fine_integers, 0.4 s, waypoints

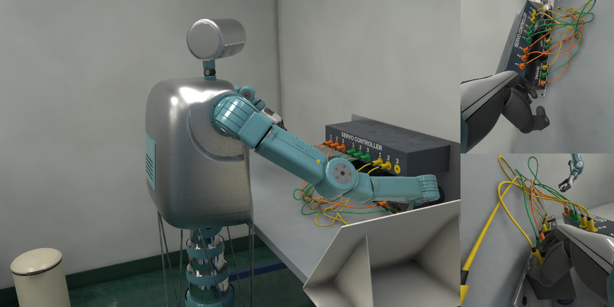R 603 -228 25, 41 29 -86, -15 96 24, 3, tips 21 33 106, 18 59 108, 6 45 63. L 442 381 182, 18 17 -97, -68 73 0, 12, tips 18 -28 106, 18 -66 108, 7 -44 74. Base. Camera -337 -1374 653, 30 92 -26, 94 -33 -7
60330,-22843,2537,-1350,26670,3817,318,2064,3350,10587,1828,5851,10770,630,4484,6309,44232,38109,18183,-10597,27016,1343,1214,1780,-2787,10624,1756,-6648,10782,656,-4353,7370,0,0,0

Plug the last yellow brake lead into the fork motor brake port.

59393,-23186,3336,-1325,26660,3805,1260,1994,2622,10696,1714,6612,10791,630,4484,6510,44266,38100,18154,-10599,27021,1347,1243,1773,-2744,10668,1825,-6654,10816,657,-4363,7352,-14,4,0
